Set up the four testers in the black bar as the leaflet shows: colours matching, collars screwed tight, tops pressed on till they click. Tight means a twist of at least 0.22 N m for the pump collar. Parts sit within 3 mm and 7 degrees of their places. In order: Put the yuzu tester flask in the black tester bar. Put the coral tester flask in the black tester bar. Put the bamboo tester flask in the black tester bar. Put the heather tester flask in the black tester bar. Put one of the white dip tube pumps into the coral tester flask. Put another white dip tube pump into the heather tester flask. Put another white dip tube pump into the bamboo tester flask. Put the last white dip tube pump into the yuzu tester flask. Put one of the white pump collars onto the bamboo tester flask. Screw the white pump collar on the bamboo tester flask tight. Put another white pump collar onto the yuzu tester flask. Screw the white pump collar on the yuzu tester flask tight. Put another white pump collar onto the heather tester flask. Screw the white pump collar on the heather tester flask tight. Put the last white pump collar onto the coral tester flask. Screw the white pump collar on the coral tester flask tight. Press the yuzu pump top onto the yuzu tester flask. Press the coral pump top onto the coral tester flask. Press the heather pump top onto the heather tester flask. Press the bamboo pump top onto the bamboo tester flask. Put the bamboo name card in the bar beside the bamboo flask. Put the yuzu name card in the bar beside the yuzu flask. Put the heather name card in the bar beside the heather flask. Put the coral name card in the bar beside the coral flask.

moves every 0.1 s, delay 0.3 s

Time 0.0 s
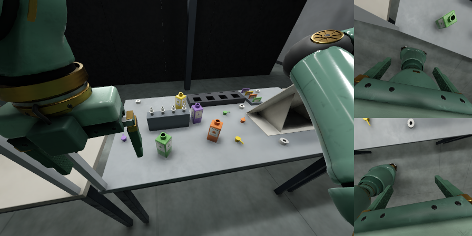C541 R634556288500600500596500527110e569517315 L467551279500600500596500527110e399494253 E484541

hold
R500498499 L500498499
R500493499e500494498 L500493499e502490494
R500487498e500487496 L500486498e504481491
R501481498501500500500e499482494 L501480497501500500500e504475490
R500477498e499478493 L501476498e505473490
R500473499e498475492 L500473499e505472489
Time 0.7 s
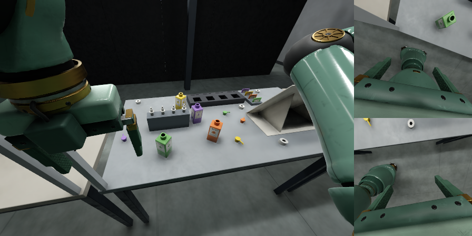C541 R634555288500600500596500527110e569517315 L467551279500600500596500527110e399493253 E484541

R500472500e498475492 L500473500e505473489
R500477500e498479494 L500477500e504477492
R500479500e498481494 L500479499e503479494
R500480500e499481495 L500480499e503479494
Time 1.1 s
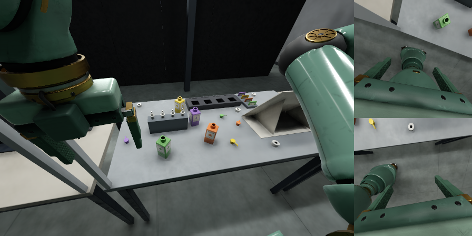C541 R633555292500600501596500527110e567517317 L466550283500600501596500526110e400491252 E484541

R500480500e499481495 L500480500e503479494
R500480499e499481495 L500480500e503480495
R499481499e499482495 L499481500e502480496
R499480500e499481495 L499480500e503479495
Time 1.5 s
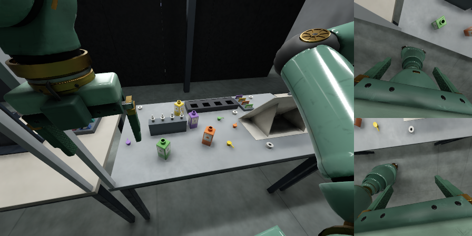C541 R632554296500600501596500527110e565518318 L465549287500600501596500526110e401491253 E484541

R500479500e499481495 L500480500e503479495
R500479500e499481495 L500479499e503479496
R500479500e499481496 L500479500e503479496
R500480500e499481496 L500480500e503479497
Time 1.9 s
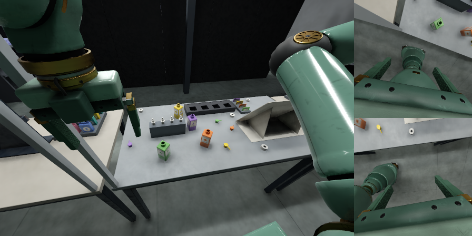C541 R631555299500600501596500527110e564518319 L464550290500600501596500527110e401490254 E484541

R500481500e499482496 L500482500e503480498
R500484500e499485497 L499485500500500500500e502481498
R499490500e499491499 L499490500e501486499
R499496500499500500500e499496500 Le501493499
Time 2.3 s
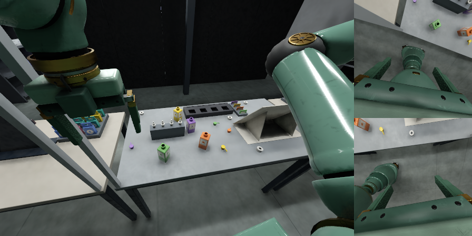C541 R630555303500600501596500527110e562520320 L463550293500600501596500526110e401491255 E484541

R500499501
hold
L500498500500500500500
hold
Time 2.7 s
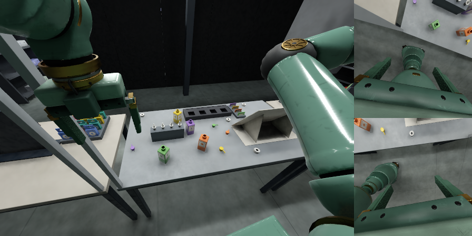C541 R629557305500600500596500527110e561521321 L463553295500600501596500527110e401491257 E484541

hold
B500495499
B501488497
B501479495
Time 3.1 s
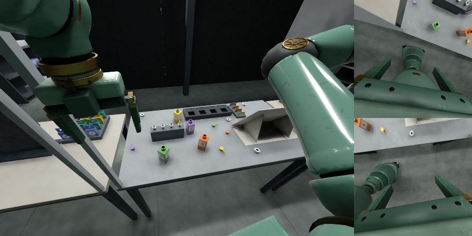C541 R629557305500600500596500527110e561521321 L463552295500600501596500527110e401490256 E484541

B501471493
B501464491
B502458489
B502454489
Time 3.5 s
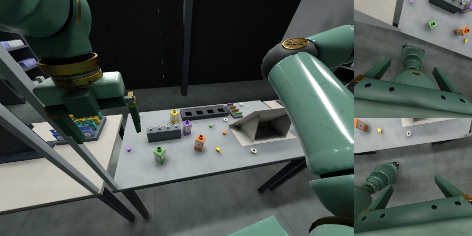C541 R629556305500600500596500527110e560521321 L463552295500600501596499526110e400490256 E484541

B502451488
B502449487
B502450487
B502452488
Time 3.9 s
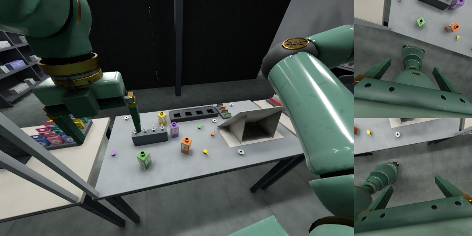C541 R629556305500600500596500527110e559521320 L463552295500600501596500526110e399490255 E484541

B502456489
B502462491
B501469493
B501476494
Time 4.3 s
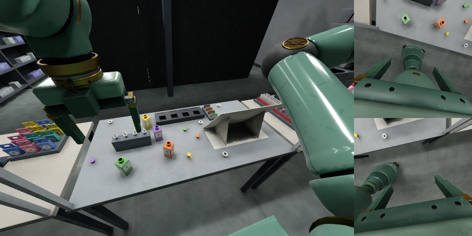C541 R629557305500600500596500527110e558521320 L463552295500600501596500526110e399490255 E484541

B501484496
hold
B501498498
B504499495
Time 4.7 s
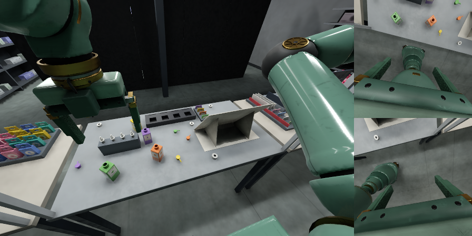C541 R629557305500600500596500527110e560521321 L463552295500600501596500527110e400490256 E484541

B507498492
B510496489
B512494485
B515493482
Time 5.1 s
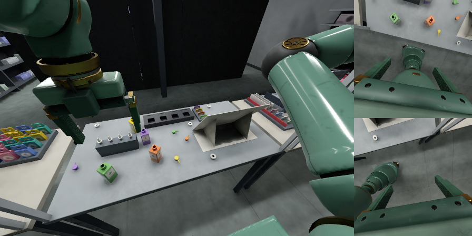C541 R629556305500600500596500527110e562521321 L463552295500600501596500527110e402490256 E484541

B518492480
B520491477
R500500501 B522490474
B524488471
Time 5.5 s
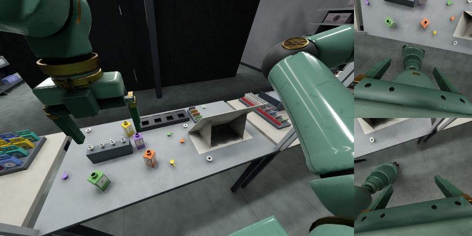C541 R629557305500600500596500527110e560521321 L463552295500600501596500527110e401490255 E484541

B526487469
B527487468
B528487466
L500500500 B529486466
